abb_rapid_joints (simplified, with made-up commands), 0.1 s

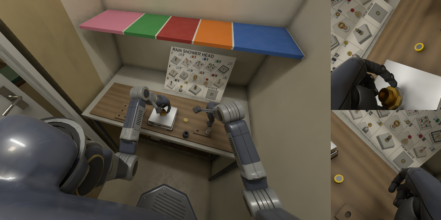R joints 9 32 -43 95 8 -84 23, 521 -29 143, 0 -1 -100, 97 25 0, 32, tips 16 14 108, 16 79 109, 6 44 74, -10 40 66, -21 39 60. L joints 12 18 1 92 24 -82 -40, 516 217 80, 0 0 -100, -87 49 0, 11, tips -3 -28 124, 32 -63 125, 7 -44 74, -10 -41 66, -21 -40 59. Torso joints 656. Camera 102 29 689, 56 24 -79, 39 -92 0
T_ROB_R: MoveAbsJ [9.1,32.3,-43.2,95.3,8.4,-84.1,23.2], v10, fine, tool0;
T_ROB_R: g_MoveTo 32.3;
T_ROB_R: Set_thumb [15.5,14.2,108.2];
T_ROB_R: Set_index [15.8,79.4,109.3];
T_ROB_R: Set_middle [6.4,43.7,74.4];
T_ROB_R: Set_ring [-9.7,40.2,65.8];
T_ROB_R: Set_little [-21.1,39.1,59.5];
T_ROB_L: MoveAbsJ [11.9,18.5,0.7,91.8,23.9,-81.7,-39.6], v10, fine, tool0;
T_ROB_L: g_MoveTo 10.9;
T_ROB_L: Set_thumb [-3.4,-28.0,124.2];
T_ROB_L: Set_index [32.5,-63.4,125.4];
T_ROB_L: Set_middle [6.7,-44.4,74.3];
T_ROB_L: Set_ring [-9.9,-41.4,66.1];
T_ROB_L: Set_little [-21.5,-40.1,59.2];
Set_torso [655.7];

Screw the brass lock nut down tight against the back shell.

T_ROB_R: g_MoveTo 32.1;
T_ROB_R: Set_thumb [15.4,14.0,108.2];
T_ROB_R: Set_index [15.8,79.6,109.3];
T_ROB_R: Set_middle [6.3,43.4,73.7];
T_ROB_R: Set_ring [-9.7,40.2,65.4];
T_ROB_R: Set_little [-21.0,39.2,59.7];
T_ROB_L: MoveAbsJ [11.9,18.5,0.7,91.8,23.9,-81.7,-39.7], v10, fine, tool0;
T_ROB_L: g_MoveTo 16.9;
T_ROB_L: Set_thumb [-5.4,-23.0,124.2];
T_ROB_L: Set_index [34.5,-67.4,125.4];
T_ROB_L: Set_middle [6.6,-44.0,73.9];
T_ROB_L: Set_ring [-9.9,-41.4,65.3];
T_ROB_L: Set_little [-21.1,-40.2,58.7];
